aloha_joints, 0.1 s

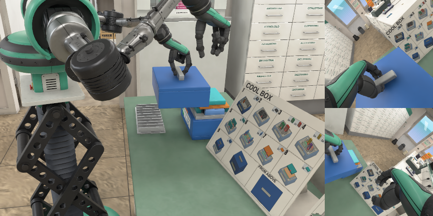R joints 2 80 27 124 83 -83 20, 400 -341 414, 1 0 -100, 98 20 1, 36, tips 15 21 124, 24 73 126, 6 72 125, -10 41 66, -22 39 60. L joints 75 20 -79 107 42 -85 67, 450 -66 265, 0 0 -100, -96 27 0, 14, tips 15 -33 124, 24 -61 126, 6 -62 125, -11 -42 56, -22 -42 51. Torso joints 366. Base. Camera -86 -1085 630, 38 83 -41, 91 -41 1
[1.307, 0.356, -1.377, 1.871, 0.738, -1.484, 1.170, 0.15, 0.015, -0.033, 0.124, 0.024, -0.061, 0.126, 0.006, -0.062, 0.125, -0.011, -0.042, 0.056, -0.022, -0.042, 0.051, 0.028, 1.389, 0.474, 2.171, 1.457, -1.453, 0.343, 0.38, 0.015, 0.021, 0.124, 0.024, 0.073, 0.126, 0.006, 0.072, 0.125, -0.010, 0.041, 0.066, -0.022, 0.039, 0.060, 0.366, 0.000, 0.000, 0.000]

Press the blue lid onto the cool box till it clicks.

[1.329, 0.318, -1.348, 1.657, 0.780, -1.377, 1.022, 0.00, 0.018, -0.061, 0.112, 0.021, -0.046, 0.119, 0.005, -0.049, 0.119, -0.011, -0.043, 0.056, -0.021, -0.041, 0.052, 0.025, 1.384, 0.474, 2.171, 1.453, -1.453, 0.341, 0.38, 0.015, 0.022, 0.124, 0.024, 0.073, 0.126, 0.007, 0.073, 0.125, -0.010, 0.040, 0.065, -0.022, 0.039, 0.060, 0.367, 0.000, 0.000, 0.000]
